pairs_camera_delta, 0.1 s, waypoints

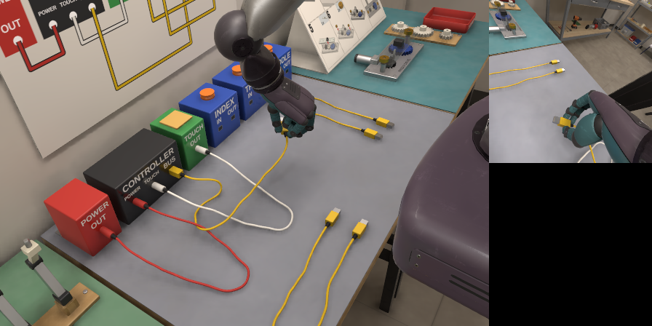R 81 -68 851, -12 58 80, 99 17 2, 8, tips 14 34 124, 24 57 126, 6 57 125, -10 43 56, -22 42 51. Base. Camera 1394, -8 -76 -64

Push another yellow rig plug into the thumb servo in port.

position x=-9 y=-61 z=+109 rotation rx=-6.3 ry=-19.9 rz=-36.3 grip=-8 thumb thumb_x=+2 thumb_y=+16 thumb_z=-6 index index_x=-2 index_y=-9 index_z=-3 middle middle_x=-1 middle_y=-6 middle_z=-3 ring ring_x=+0 ring_y=+0 ring_z=+0 little little_x=+1 little_y=-1 little_z=+1 | base forward=+0 left=+0 turn_left=+0.0
